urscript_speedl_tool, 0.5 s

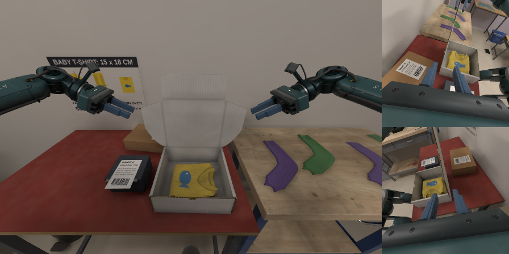R 226 186 394, -85 52 3, 4 1 100, 35. L -213 183 397, 86 51 6, 8 -1 -100, 37. Base. Head 0 32. Camera 431, 0 52 85, 100 0 0

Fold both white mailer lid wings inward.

speedl(in_tool([0.006, 0.013, 0.015, -0.03, 0.04, 0.00]), a=5) # right
rq_move(175) # right
speedl(in_tool([0.003, -0.013, 0.020, -0.05, 0.01, 0.04]), a=5) # left
rq_move(177) # left
set_base([0.000, 0.000, 0.000])
set_head([0.00, 0.00])
